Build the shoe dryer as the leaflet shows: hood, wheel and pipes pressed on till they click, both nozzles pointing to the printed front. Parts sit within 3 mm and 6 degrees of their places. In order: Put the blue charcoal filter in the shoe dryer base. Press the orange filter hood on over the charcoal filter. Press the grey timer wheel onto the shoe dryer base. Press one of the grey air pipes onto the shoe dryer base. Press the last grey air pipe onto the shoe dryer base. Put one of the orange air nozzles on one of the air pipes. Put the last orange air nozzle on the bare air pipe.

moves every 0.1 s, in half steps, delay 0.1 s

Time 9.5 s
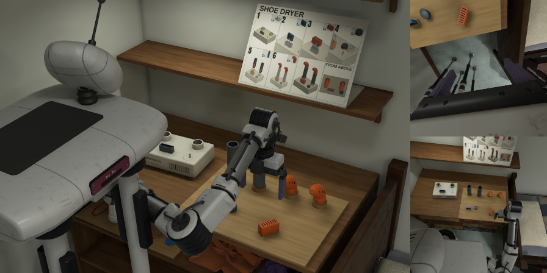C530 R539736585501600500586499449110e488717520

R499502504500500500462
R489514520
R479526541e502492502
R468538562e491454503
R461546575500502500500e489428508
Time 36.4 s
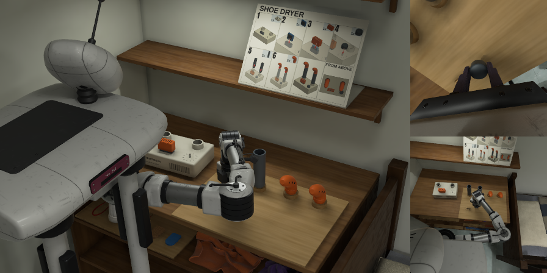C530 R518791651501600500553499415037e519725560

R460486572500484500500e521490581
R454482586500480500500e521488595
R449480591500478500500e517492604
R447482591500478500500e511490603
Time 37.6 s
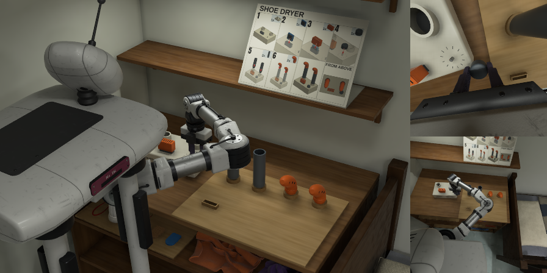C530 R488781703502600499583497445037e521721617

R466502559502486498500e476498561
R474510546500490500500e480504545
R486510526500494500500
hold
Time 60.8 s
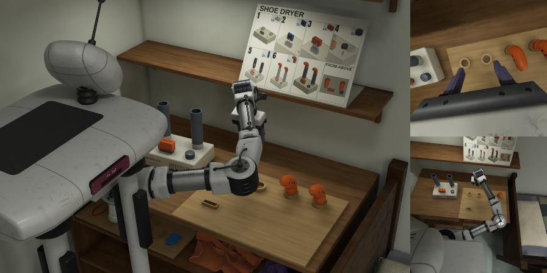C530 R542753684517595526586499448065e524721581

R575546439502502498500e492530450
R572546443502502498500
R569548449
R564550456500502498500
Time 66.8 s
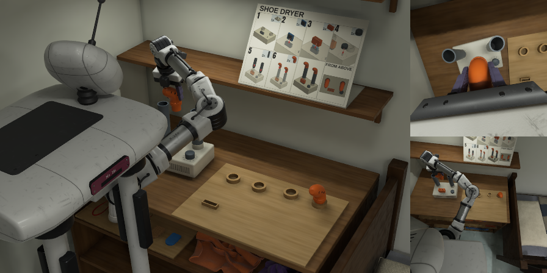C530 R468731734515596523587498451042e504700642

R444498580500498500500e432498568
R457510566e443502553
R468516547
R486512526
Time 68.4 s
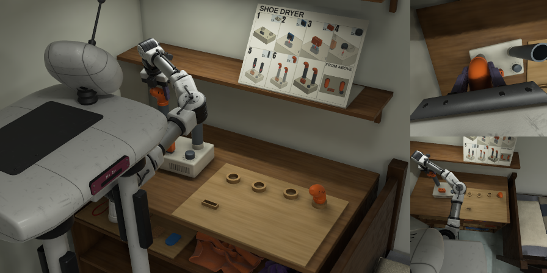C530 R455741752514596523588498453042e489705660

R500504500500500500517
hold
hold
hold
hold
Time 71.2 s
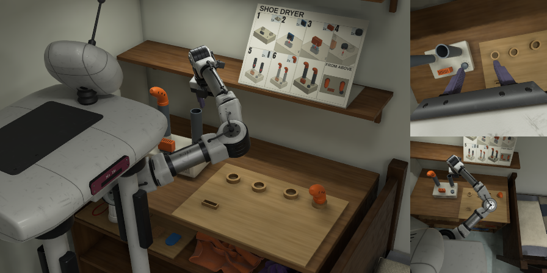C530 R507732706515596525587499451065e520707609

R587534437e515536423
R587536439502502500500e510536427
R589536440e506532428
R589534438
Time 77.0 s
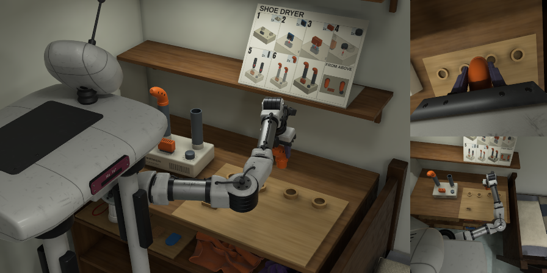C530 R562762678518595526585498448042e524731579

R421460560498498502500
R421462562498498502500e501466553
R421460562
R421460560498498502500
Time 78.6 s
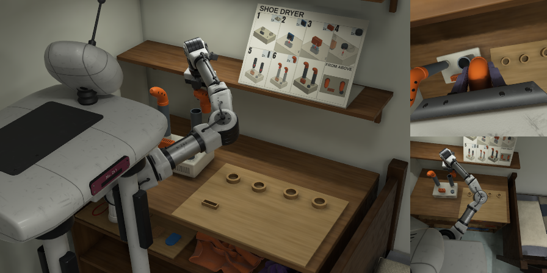C530 R496731727514596523588499452042e512706632

R465516527e486506526
R482514513e494506513
Re497500506
R500500500
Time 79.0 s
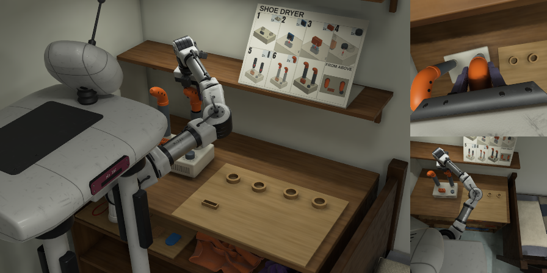C530 R488733733514596523588498452042e508706639

hold
hold
hold
R500506502500498500500
R500514502
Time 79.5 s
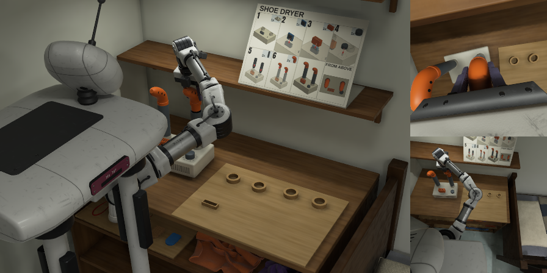C530 R488733734514596523588499452042e508706639

R502524502
R502530500
R500532500
R500526500
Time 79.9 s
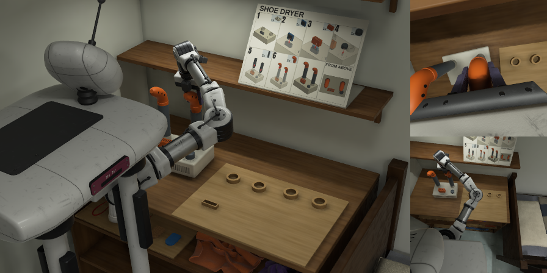C530 R488738734514596523588499453042e509709639

R500516500
hold
hold
R500502500498500500517
hold
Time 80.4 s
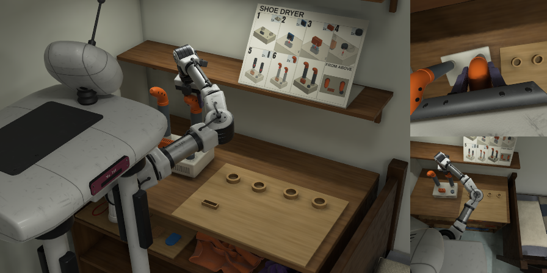C530 R488741734514596523588499453042e510711638

hold
hold
hold
hold
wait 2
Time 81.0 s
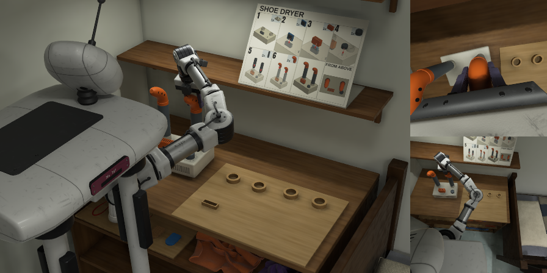C530 R488741734514596523588498453048e510711639

hold
hold
R498488498
R495466493e497478495
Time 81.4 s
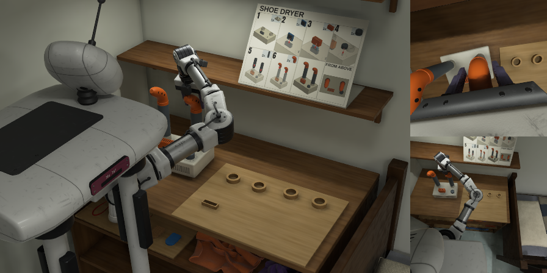C530 R488741734514596522588498453059e510711639

R490438486e493464493
R487416480e489454494
R479412468e492456489
R469420452e497460479
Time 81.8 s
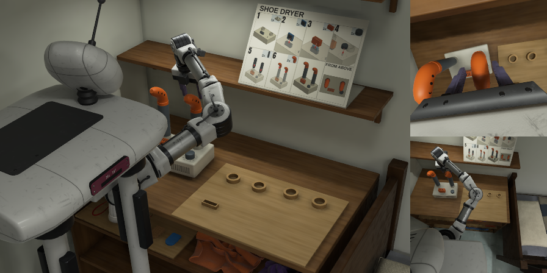C530 R486727730514596523588498453059e508704638

R460440437500500500520e505468470
R453460425e512478463
R453476427e514488464
R460486437e511492471
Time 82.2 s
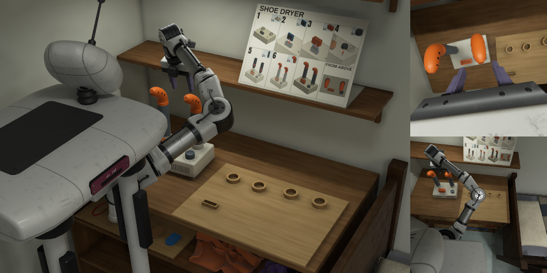C530 R478715717514596523588498453061e509697632

R472492459
R487496482
hold
hold
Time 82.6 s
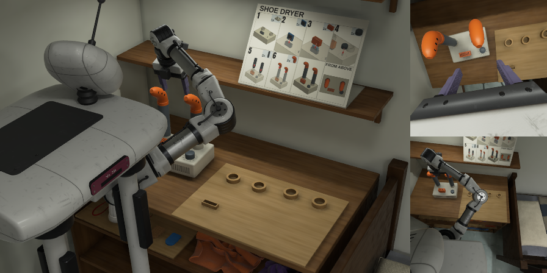C530 R473714709514596523588498453079e510696628

hold
hold
hold
hold
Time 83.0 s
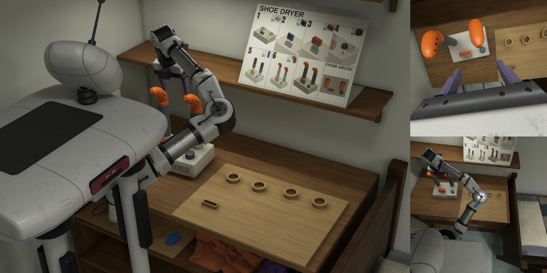C530 R473714709514596523588499453079e510696628

hold
hold
hold
hold
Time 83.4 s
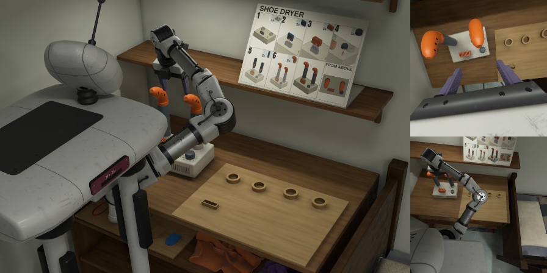C530 R473714709514596523588499453079e510696628

done
